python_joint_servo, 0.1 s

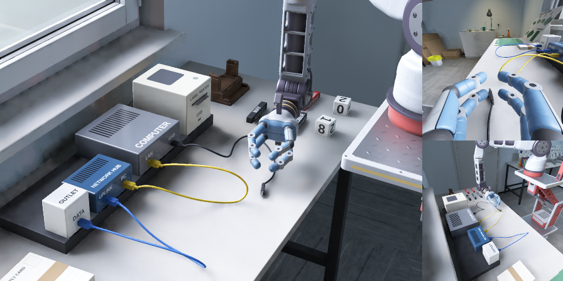R joints 33 81 101 48 75 -90, 542 -4 811, -17 96 -24, 99 16 -2, 18, tips 18 -17 147, 18 17 147, -18 17 147, -18 -17 147. Torso joints 537. Base. Camera 3 1244 1661, 41 -75 -51, -87 -49 2
arm.servo_j([0.573, 1.408, 1.770, 0.834, 1.309, -1.575])
arm.gripper.move(0.018)
arm.move_thumb(0.018, -0.017, 0.147)
arm.move_index(0.018, 0.017, 0.147)
arm.move_middle(-0.018, 0.017, 0.147)
arm.move_ring(-0.018, -0.017, 0.147)
torso.move(0.537)
base.move(0.000, 0.000, 0.000)

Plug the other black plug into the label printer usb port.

arm.servo_j([0.566, 1.408, 1.766, 0.820, 1.307, -1.589])
arm.move_index(0.018, 0.016, 0.147)
arm.move_middle(-0.018, 0.017, 0.146)
